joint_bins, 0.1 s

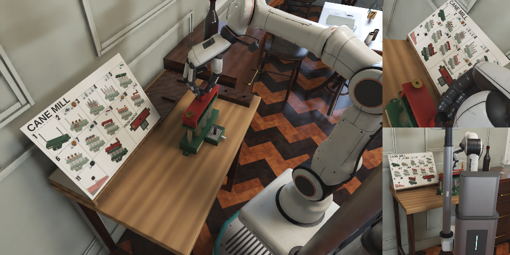R joints 6 -8 102 11 86 -98, 510 89 225, 0 2 -100, 50 87 2, 13, tips 21 50 176, 34 86 178, 8 83 177, -14 62 79, -31 59 72. Torso joints 379. Camera -29 578 792, 53 -43 -73, -63 -78 0

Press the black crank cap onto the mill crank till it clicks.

128 128 128 128 128 128 0 128 128 128 128 128 128 128 128 128 128 128 128 128 128 128 128
